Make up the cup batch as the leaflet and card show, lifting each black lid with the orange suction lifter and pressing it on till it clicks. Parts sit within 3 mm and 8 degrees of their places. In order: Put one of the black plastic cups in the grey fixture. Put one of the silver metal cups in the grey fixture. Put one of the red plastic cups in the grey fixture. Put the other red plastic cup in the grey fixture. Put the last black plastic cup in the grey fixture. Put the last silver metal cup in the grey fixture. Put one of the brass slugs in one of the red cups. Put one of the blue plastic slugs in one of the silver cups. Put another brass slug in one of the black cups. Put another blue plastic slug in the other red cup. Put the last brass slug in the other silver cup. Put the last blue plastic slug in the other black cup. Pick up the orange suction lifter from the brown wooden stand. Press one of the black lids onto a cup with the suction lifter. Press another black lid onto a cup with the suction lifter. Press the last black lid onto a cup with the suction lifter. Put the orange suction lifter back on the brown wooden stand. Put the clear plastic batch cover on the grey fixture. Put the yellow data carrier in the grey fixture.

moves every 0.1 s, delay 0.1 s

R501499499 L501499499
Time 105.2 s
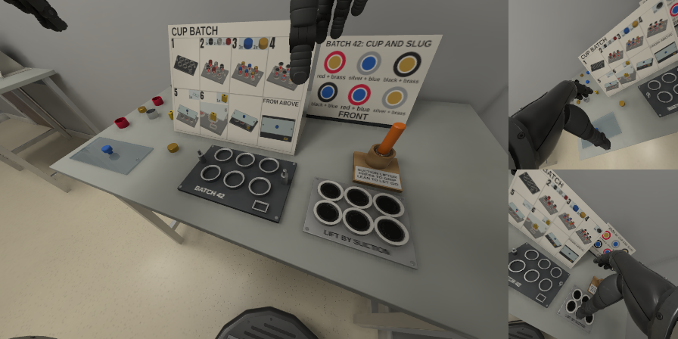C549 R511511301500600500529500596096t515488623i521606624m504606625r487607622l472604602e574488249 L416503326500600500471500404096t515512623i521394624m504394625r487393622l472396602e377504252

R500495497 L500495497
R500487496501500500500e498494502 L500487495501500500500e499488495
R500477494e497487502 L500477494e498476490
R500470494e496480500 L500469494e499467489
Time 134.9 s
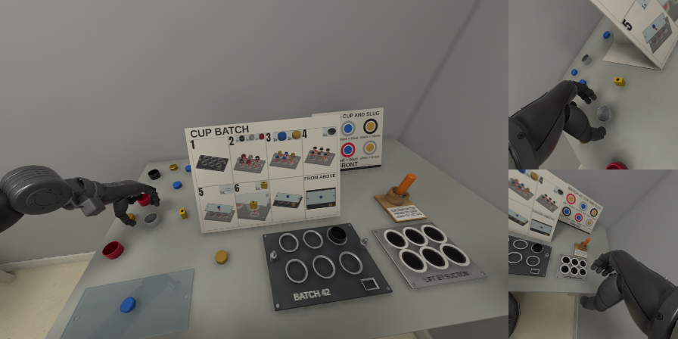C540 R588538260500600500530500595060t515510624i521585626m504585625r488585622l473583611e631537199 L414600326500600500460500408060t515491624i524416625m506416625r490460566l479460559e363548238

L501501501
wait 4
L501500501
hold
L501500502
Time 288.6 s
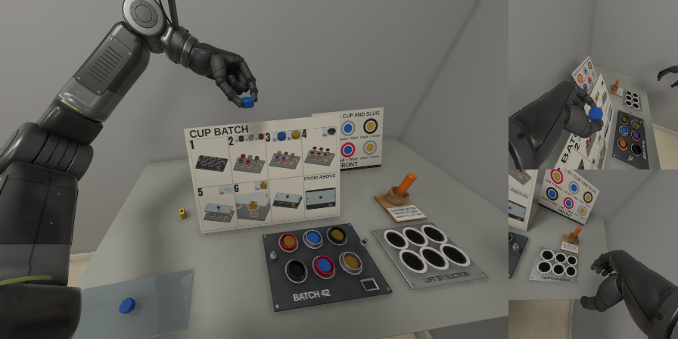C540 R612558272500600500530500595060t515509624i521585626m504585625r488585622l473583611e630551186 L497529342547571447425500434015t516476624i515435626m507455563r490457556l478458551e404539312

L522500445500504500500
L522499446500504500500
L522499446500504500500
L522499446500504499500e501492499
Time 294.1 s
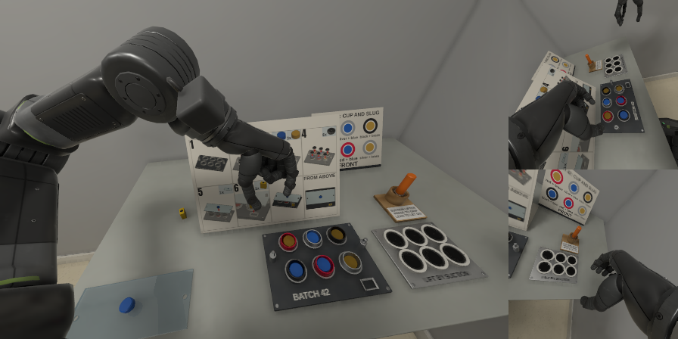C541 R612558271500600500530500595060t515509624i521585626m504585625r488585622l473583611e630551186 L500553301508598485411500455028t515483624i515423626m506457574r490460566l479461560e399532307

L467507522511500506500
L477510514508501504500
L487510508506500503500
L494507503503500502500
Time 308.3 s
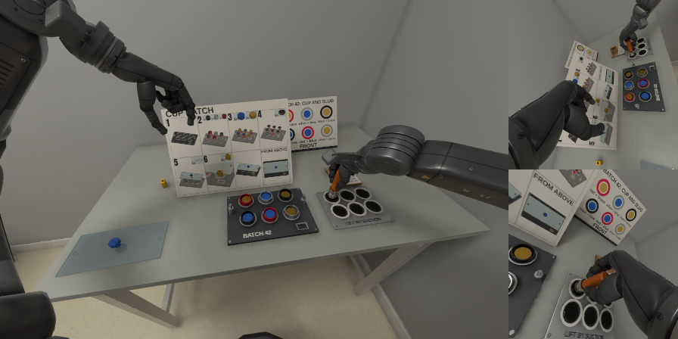C541 R558589342502600503503497600013t515531624i524559625m506559625r490543556l478542551e613541260 L455538339500600499421500439028t515483624i515423626m506457574r490460566l479461560e383537293

R467465498498491500500
R455476498497490500500
R449486499497490499500
R446494498497490499500
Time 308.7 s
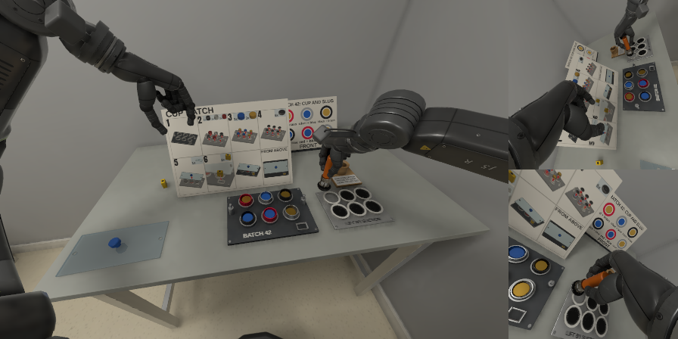C541 R544577341502600500491500600013t515531624i524559625m506559625r490543556l478542551e604535267 L455538339500600500421500439028t515483624i515423626m506457574r490460566l479461560e383537293

R445497498498490500500e467492523
R446498498498490500500
R446498498498490500500
R445499497498489500500
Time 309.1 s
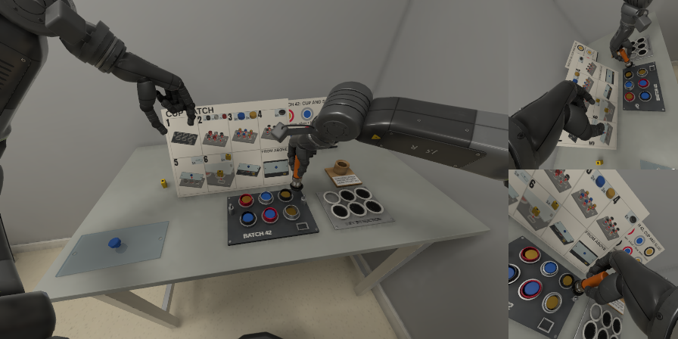C541 R522576341503600497477504597013t515531624i524559625m506559625r490543556l478542551e590532276 L455538339500600500421500439028t515483624i515423626m506457574r490460566l479461560e384537293

R445500497498489500500
R447501498498490499500
R449504498498491499500
R458509498498492500500
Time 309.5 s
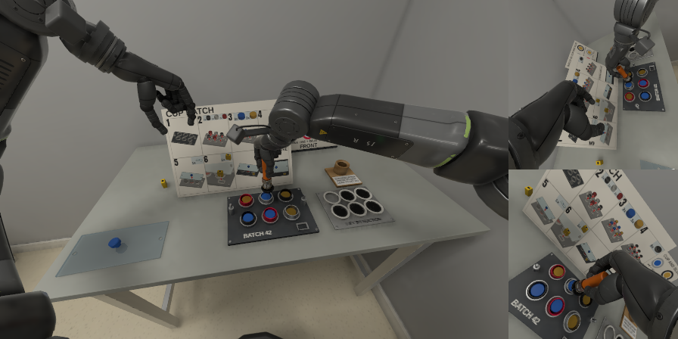C541 R499577341505600494463508592013t515531624i524559625m506559625r490543556l478542551e574533284 L455538339500600500421500439028t515483624i515423626m506457574r490460566l479461560e384537293

R469513498498493500500
R483514498499495500500
R493513498
R499509499m499489495
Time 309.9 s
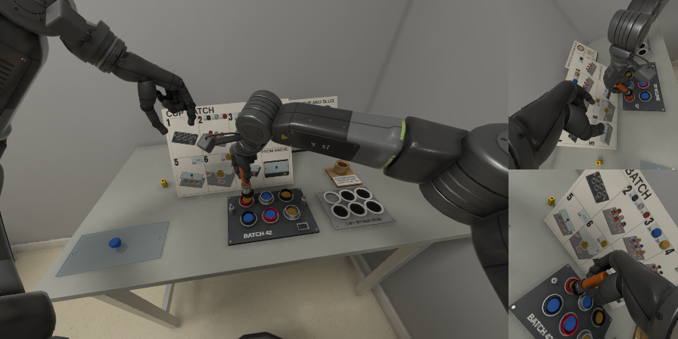C541 R488583340506599491455511589013t515531624i524559625m506559625r490543556l478542551e567536286 L456538339500600500421500439028t515483624i515423626m506457574r490460566l479461560e384537293

R500504499
hold
hold
hold
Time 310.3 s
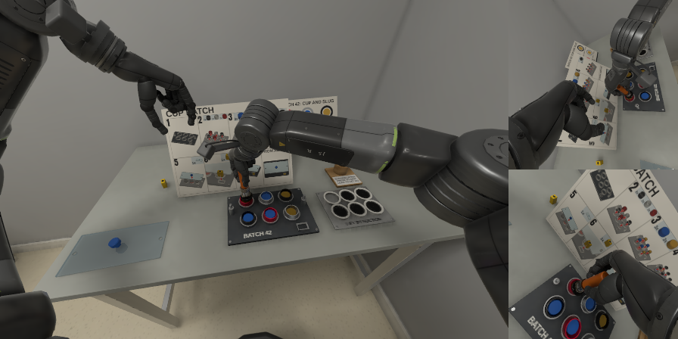C541 R488585341506599492455510589013t515531624i523559625m505559625r490543556l478542551e567537286 L456538339500600500421500439028t515483624i515423626m506457574r490460566l479461560e384537293

hold
R502502500499500500500
R502506502
R501505503499500501500
R500502502501500502500
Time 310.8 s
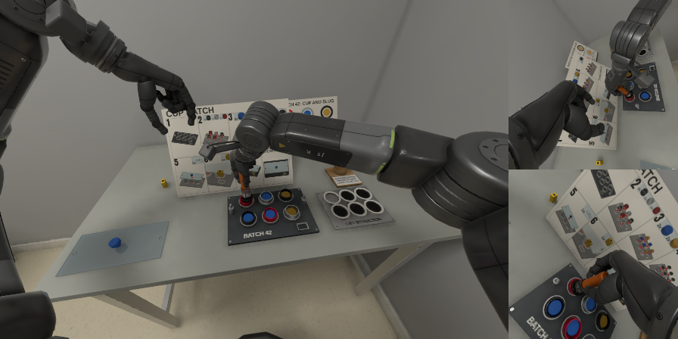C541 R488587342506599490455511589013t515531624i523559625m505559625r490543556l478542551e566538287 L456538339500600500421500439028t515483624i515423626m506457574r490460566l479461560e384537293

R501500499505500503500
R502500496508500504500
R504501494508500504500
R504502493507500503500
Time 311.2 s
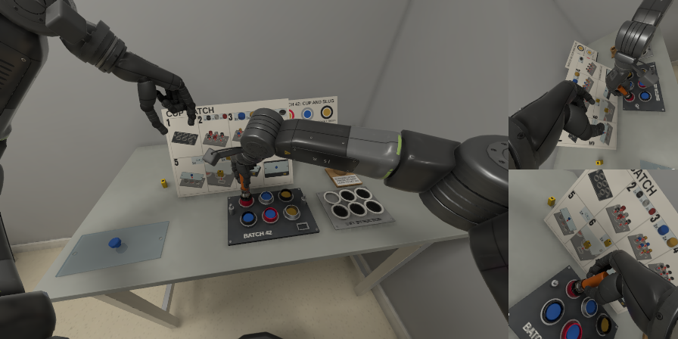C541 R488587341501600499455502589013t515531624i523559625m505559625r490543556l478542551e571539286 L456538339500600500421500439028t515483624i515423626m506457574r490460566l479461560e384537293

R503504494504500502500
R501507496
R501508498
R501507499
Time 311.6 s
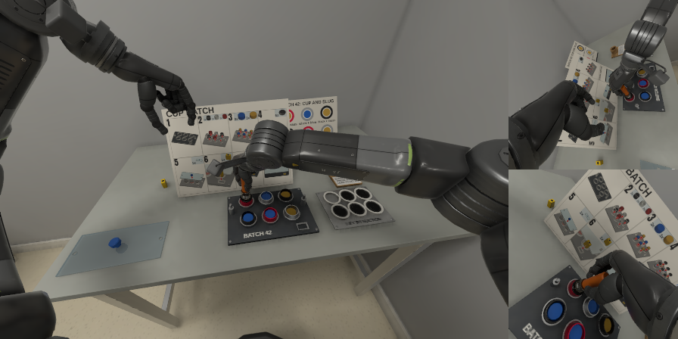C541 R489589340499600503455497589013t515531624i523559625m505559625r490543556l478542551e573540285 L456538339500600500421500439028t515483624i515423626m506457574r490460566l479461560e384537294

hold
L501499499
R501500498
R501494498t501523492m500490496
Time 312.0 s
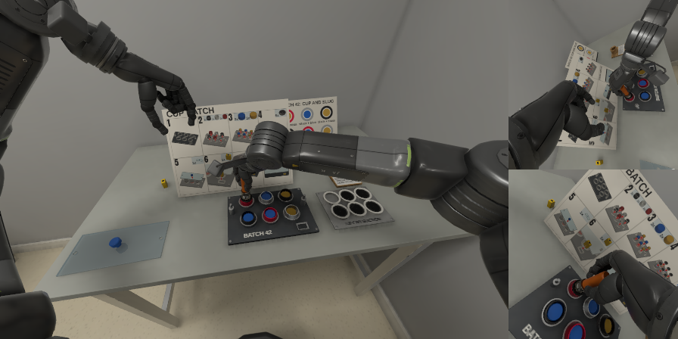C541 R489589341499600503455497589013t515531624i523559625m505559625r490543556l478542551e573540286 L456538339500600500421500439028t515483624i515423626m506457574r490460566l479461560e384537294

R501489499
R501486498
R501488498
R501492498
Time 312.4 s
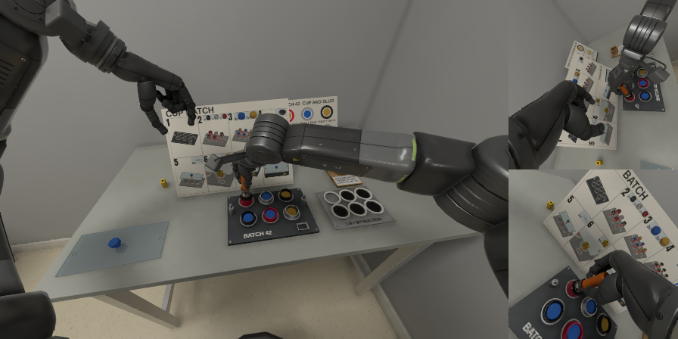C541 R489585340499600502455498589013t515531624i523559625m506560626r490543556l478542551e573538285 L456538338500600500421500439028t515483624i515423626m506457574r490460566l479461560e384537293

hold
hold
hold
R500503499501500499500
R500507499502500497500
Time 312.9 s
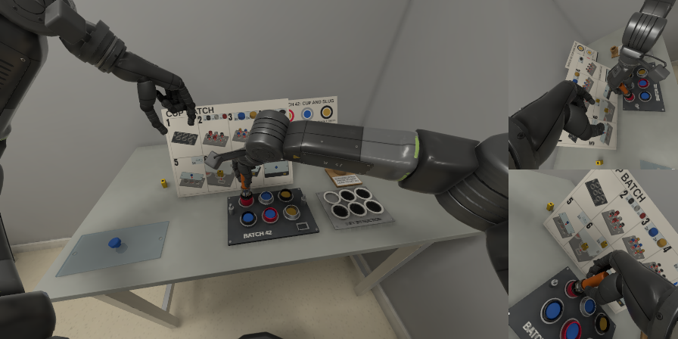C541 R489585340500600502455498589013t515531624i523559625m506560626r490543556l478542551e573538285 L456538338500600500421500439028t515483624i515423626m506457574r490460566l479461560e384537293

R500510499
R501509498502501499500
R504506494508501503500
R507503489514500507500
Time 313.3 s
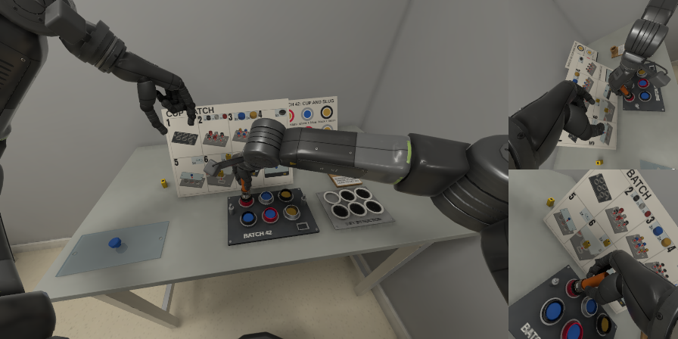C541 R489589340502600506455496589013t515531624i523559625m506560626r490543556l478542551e574539285 L456538338500600500421500439028t515483624i515423626m506457574r490460566l479461560e384537293

R508502487517500509500
R508504486517500509500m500488495
R507505486517500509500
R506505487516500509500
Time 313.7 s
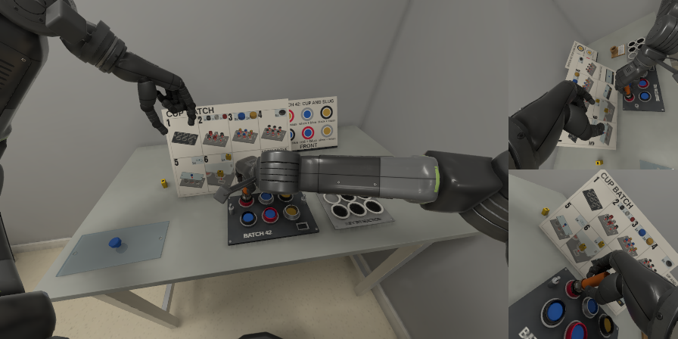C541 R491589337490595529457470585013t515532624i524559625m506560626r490543556l478542551e585544282 L456538339500600500421500439028t515483624i515423626m506457574r490460566l479461560e384537294

R504500491510500506500
R502494496
R502488499
R504483500499502499500
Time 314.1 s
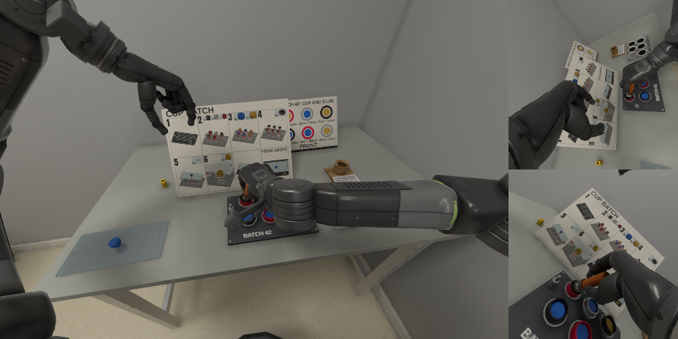C541 R492588334484590540460457581013t515532624i524559625m506560626r490543556l478542551e588547281 L455538339500600499421500439028t515483624i515423626m506457574r490460566l479461560e384537293

R514479500497504499500
R526478502495506499500
R540482504494507499500
R549488505493508499500
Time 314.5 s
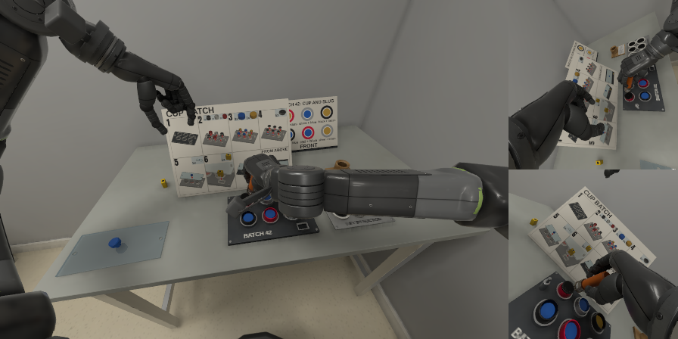C541 R499580335488592536464462585013t515532624i524559625m506560626r490543556l478542551e593541277 L455538339501600500421500439028t515483624i515423626m506457574r490460566l479461560e384537293

R554494506493509498500
R554497506493510498500
R554498506492510498500
R555499506492510498500
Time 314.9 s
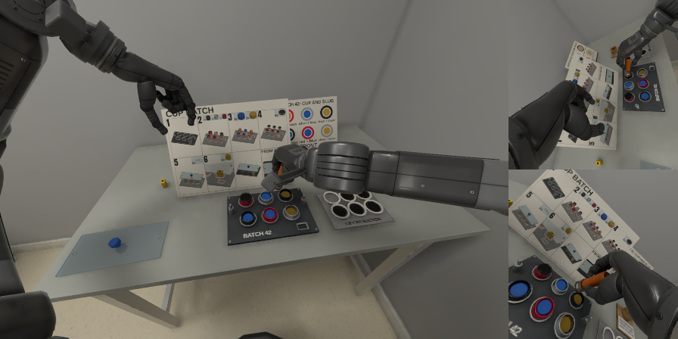C541 R520578337494596528475471592013t515532624i524559625m506560626r490543556l478542551e604538268 L455538339500600500421500439028t515483624i515423626m506457574r490460566l479461560e383537293

R556499507492510498500e522494478
R555498506493509498500e519494479
R555498506493509498500e516495481
R554499506492509498500
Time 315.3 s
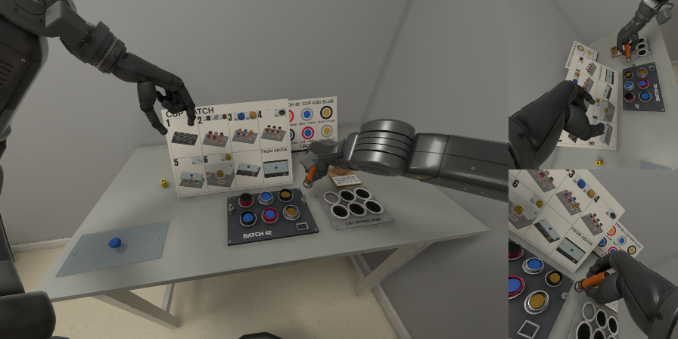C541 R543579340499598518487482597013t515532624i524559625m506560626r490543556l478542551e612536260 L455538339500600500421500439028t515483624i515423626m506457574r490460566l479461560e383537293

R554500507492510498500
R552503506493509498500
R545507504494508499500t502521493m500487494
R535511503495507499500
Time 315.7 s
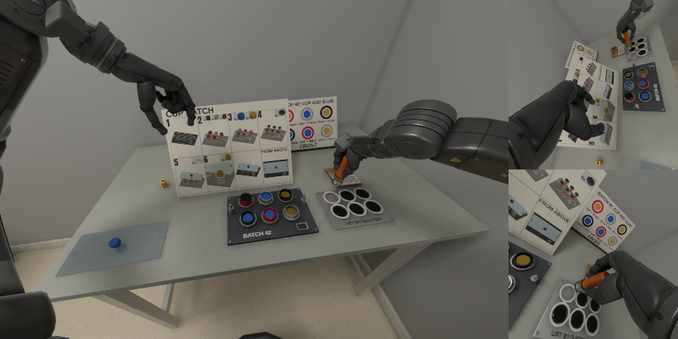C541 R564580342503600507499493600013t515532624i524559625m506560626r490543556l478542551e616537254 L455538339500600500421500439028t515483624i515423626m506457574r490460566l479461560e383537293

R522513502497505499500
R511513501498503499500
R503508500
R501503499
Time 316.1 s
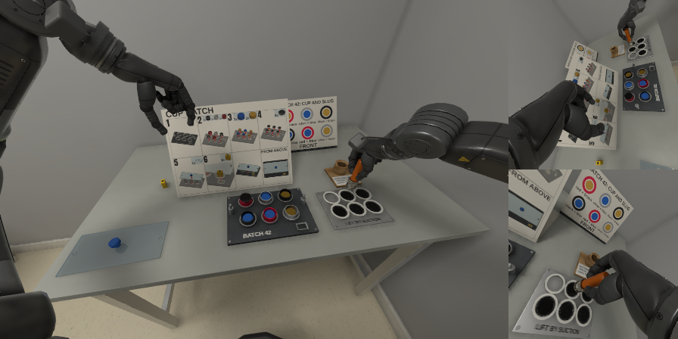C541 R572585343504600502505497600013t515531624i524559625m507560626r490543556l478542551e617539254 L455538339500600500421500439028t515483624i515423626m506457574r490460566l479461560e383537293

R500500499
hold
hold
R500505499501500499500
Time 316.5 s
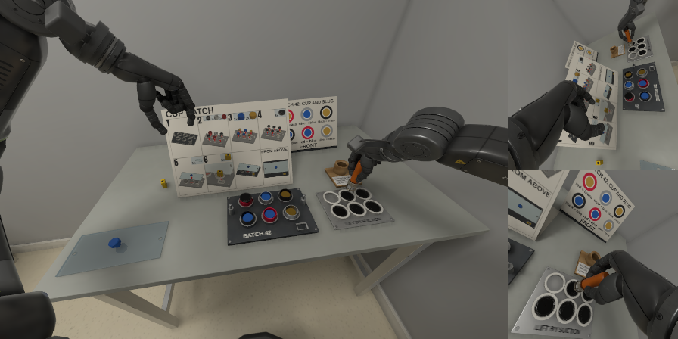C541 R572586343504600503505497600013t515531624i524559625m507560626r490543556l478542551e617539254 L455538339500600500421500439028t515483624i515423626m506457574r490460566l479461560e383537293

R500512499502500498500
R500517498502500498500
R501517499
R501515499
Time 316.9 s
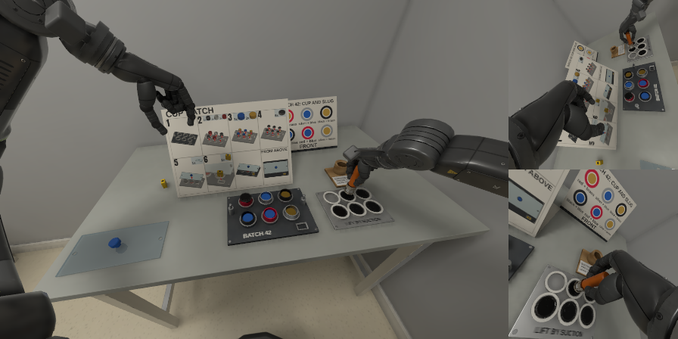C541 R572592343506600504505495600013t515531624i524559625m507560626r490543556l478542551e617542254 L455538339500600500421500439028t515483624i515423626m506457574r490460566l479461560e383537293

R501512499
R500507499
R500502498t503522492m498487493
R500495498
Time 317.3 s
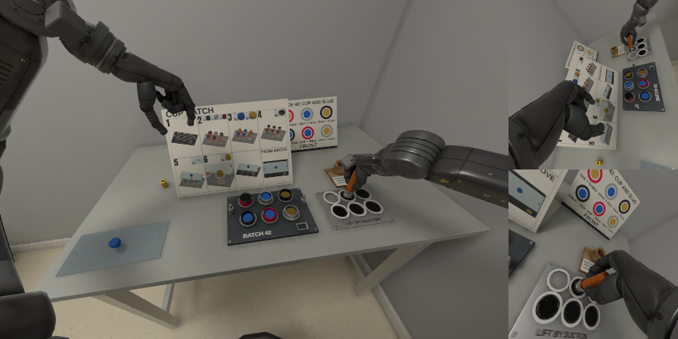C541 R572595343506600505505495600013t515531624i524559625m506560626r490543556l478542551e618543254 L455538339500600500421500439028t515483624i515423626m506457574r490460566l479461560e383537293

R500487499
R499476500500499500500
R495467499499497500500t501522492m501489495
R482463499498495500500e490478507
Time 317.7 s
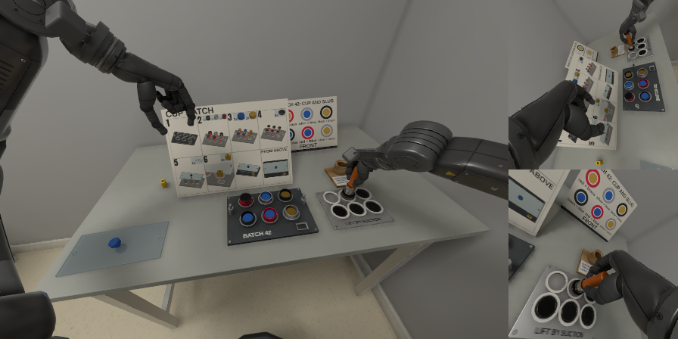C541 R571587343506600504504496600013t516531624i523559625m505559625r490543556l478542551e617540254 L455538339500600499421500439028t515483624i515423626m506457574r490460566l479461560e383537293

R468466499498494499500e484479514
R456475499497493499500e479484520
R450485499497493500500e475489524
R448493499497493500500e473490524
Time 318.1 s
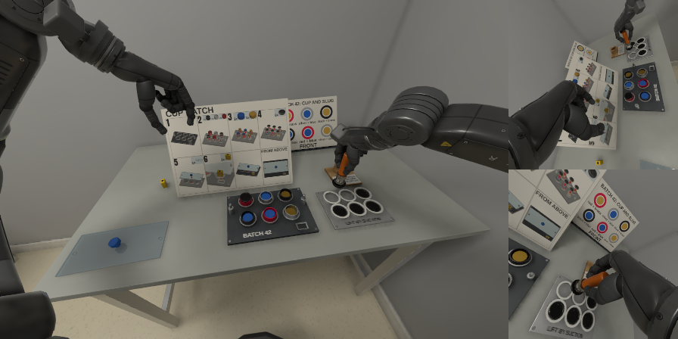C541 R555577343507600501494500600013t516531624i524559625m507559625r490543556l478542551e609533261 L455538339500600500421500439028t515483624i515423626m506457574r490460566l479461560e383537293

R447497499498494500500
R447498498498493500500
R447499498497493500500
R447500498497493500500
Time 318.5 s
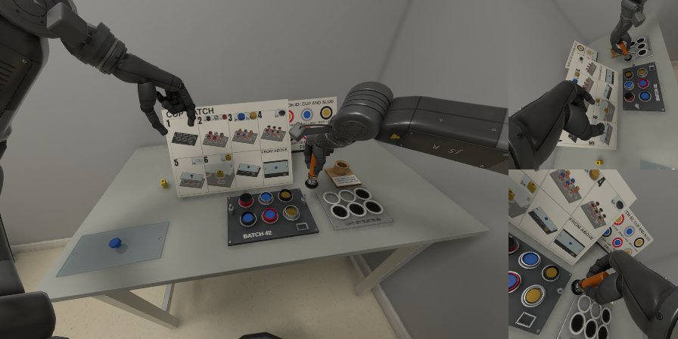C541 R534577343507600498485504599013t516531624i524559625m507559625r490543556l478542551e597530271 L455538339500600500421500439028t515483624i515423626m506457574r490460566l479461560e383537293

R447500499498493500500
R449501499498493500500
R452504499498494500500
R460509498498495500500
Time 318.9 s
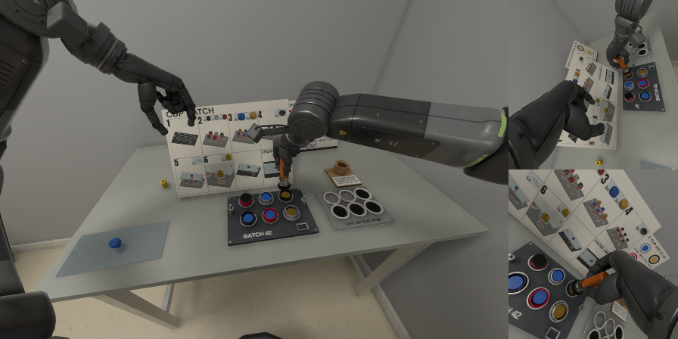C541 R513578343508600494476507597013t516531624i524559625m507559625r490543556l478542551e583530280 L455538339500600500421500439028t515483624i515423626m506457574r490460566l479461560e384537293

R469514498499496500500
R483515499499497500500
R494513499
R500508499
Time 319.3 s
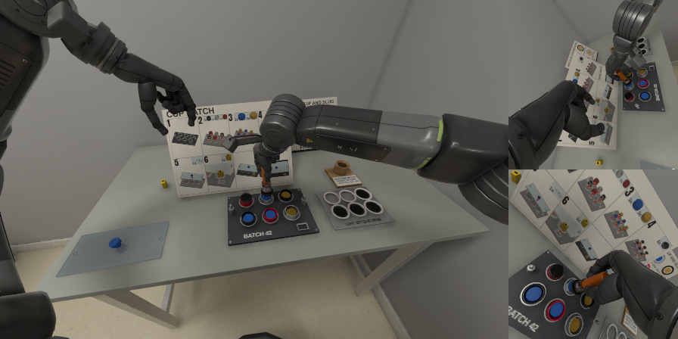C541 R504584343509599493472509595013t516531624i524559625m507559625r490543556l478542551e576533283 L456538339500600500421500439028t515483624i515423626m506457574r490460566l479461560e384537293

R501504498
hold
Rt500522492
hold
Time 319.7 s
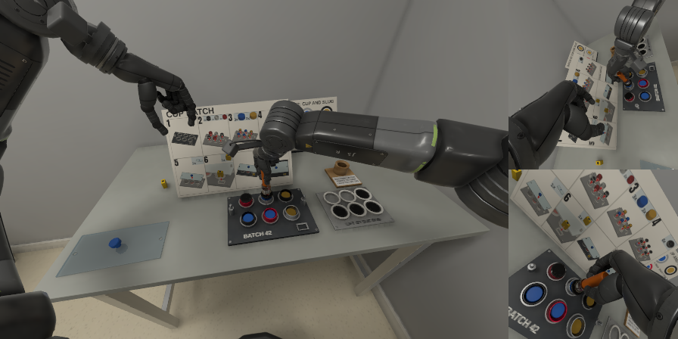C541 R504586343508599493472509595013t516531624i524559625m507559625r490543556l478542551e576534283 L456538339500600500421500439028t515483624i515423626m506457574r490460566l479461560e384537293

hold
R501501499498499502500
R501504499497499503500
R501504501
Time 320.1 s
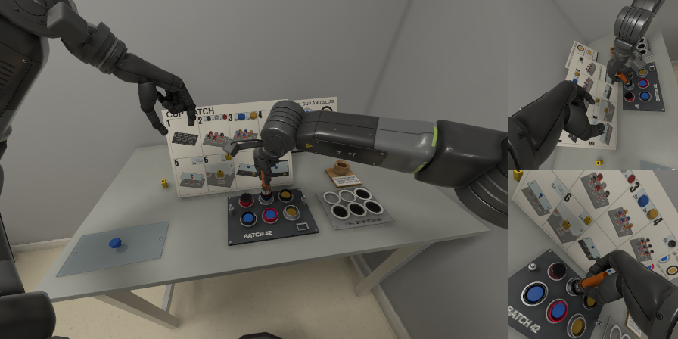C541 R504587343507599491471511595013t516531624i524559625m507559625r490543556l478542551e577535283 L456538339500600500421500439028t515483624i515423626m506457574r490460566l479461560e384537293

R500501502501500502500
R500500500505500502500
R502500496508500502500
R503501492509500502500
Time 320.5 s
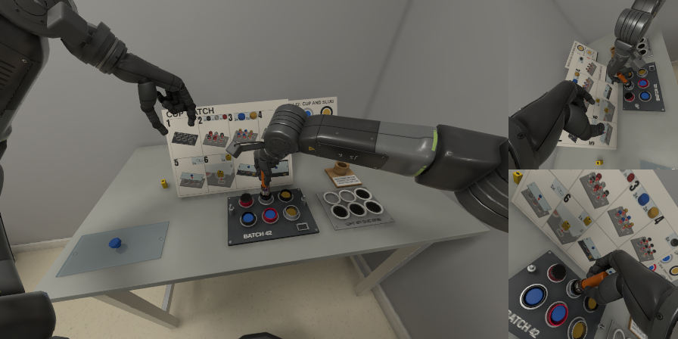C541 R504588344504600496470505595013t516531624i524559625m507559625r490543556l478542551e579536283 L456538339500600499421500439028t515483624i515423626m506457574r490460566l479461560e384537293

R503502492507500503500
R502504494504500502500
R501506497
R500507498
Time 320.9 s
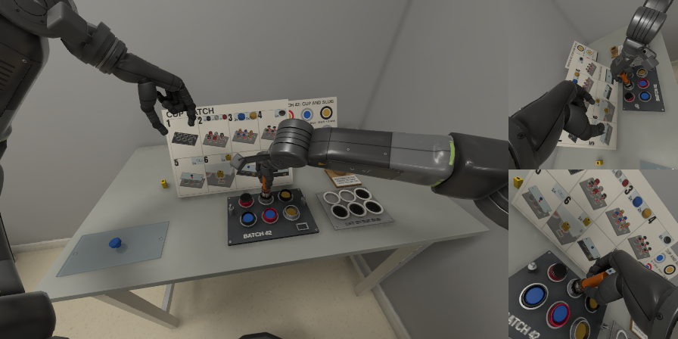C541 R505589342502600503471498596013t516531624i524559625m507559625r490543556l478542551e583537281 L456538339500600500421500439028t515483624i515423626m506457574r490460566l479461560e384537293

R500507498
R501507498
R501505498
R501500498
